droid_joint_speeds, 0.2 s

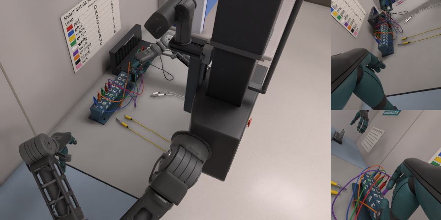R joints 2 30 15 114 90 -77 -54, 480 -262 158, 29 44 -85, 38 76 53, 12, tips 18 28 106, 17 66 108, 6 44 74, -10 40 66. L joints 26 60 -9 117 95 -89 -33, 444 287 226, 0 0 -100, -34 94 0, 96, tips 15 12 123, 21 -106 124, 4 -106 125, -13 -107 122. Torso joints 382. Base. Camera -86 666 1148, 26 -60 -76, -90 -43 3

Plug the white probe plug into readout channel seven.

[-0.13, 0.04, 0.17, -0.09, 0.32, -0.25, -0.84, 0.87, 0.000, 0.000, 0.000, 0.000, 0.000, 0.000, 0.000, 0.000, 0.000, 0.000, 0.000, 0.000, 0.00, 0.00, 0.00, 0.00, 0.00, 0.00, 0.00, 0.00, 0.000, 0.000, 0.000, 0.000, 0.000, 0.000, 0.000, 0.000, 0.000, 0.000, 0.000, 0.000, 0.000, 0.000, 0.000, 0.00]
